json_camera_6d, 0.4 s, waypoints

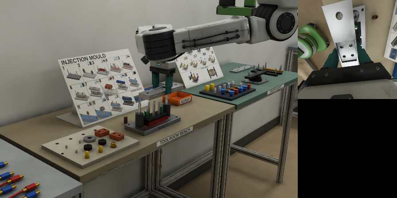R 53 -38 1491, -1 96 29, -75 -20 63, 56. Base. Camera 570, 2 -95 -30
{"arm": {"position": [0.053, -0.038, 1.491], "rotation": [-0.663, 0.211, -0.718, -0.748, -0.203, 0.631], "gripper": 0.056}, "base": [0.000, 0.000, 0.000]}

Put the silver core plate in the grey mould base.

{"arm": {"position": [0.023, -0.038, 1.519], "rotation": [-0.657, 0.207, -0.725, -0.754, -0.208, 0.623], "gripper": 0.045}, "base": [0.000, 0.000, 0.000]}
